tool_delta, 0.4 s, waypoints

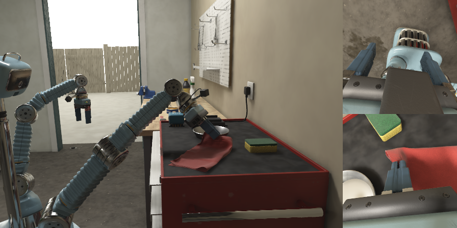R 153 264 916, 67 69 -28, -38 0 -92, 3. L -504 323 1459, 0 100 0, 74 0 -67, 94. Camera 1274, 0 20 98, 100 2 0

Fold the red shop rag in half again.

R503504496500501500497 L500500500500500500500
